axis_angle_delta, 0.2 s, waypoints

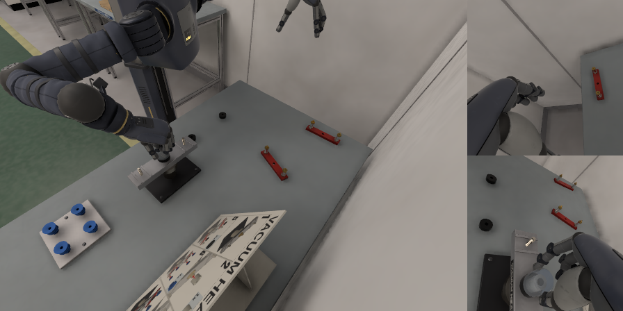R 221 -506 131, 0 0 -100, 83 55 0, 12, tips 1 27 125, 28 63 126, 7 45 70, -10 42 61, -21 40 56. L 523 -84 313, 0 0 -100, -100 0 0, 96, tips 15 12 123, 21 -106 124, 4 -106 125, -13 -107 122, -28 -104 102. Base. Camera 487 -830 587, -12 61 -78, 97 23 3

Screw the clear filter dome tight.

right position: 0.0 0.0 0.0; rotation: -0.92 0.10 -0.38 0.1; gripper: 0.0; thumb: 1.2 0.7 -0.2; index: -0.8 -0.8 -0.3; middle: 0.0 0.0 0.0; ring: 0.0 0.0 0.0; little: 0.0 0.0 0.0
left position: 0.0 0.0 0.0
